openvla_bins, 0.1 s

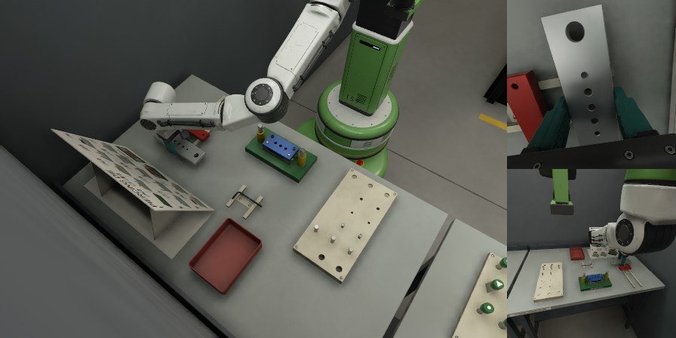R -256 -86 1205, 6 53 84, -61 69 -39, 56. Base. Camera 993, -6 -53 -85

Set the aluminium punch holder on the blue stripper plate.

129 119 113 128 128 128 114 128 128 128
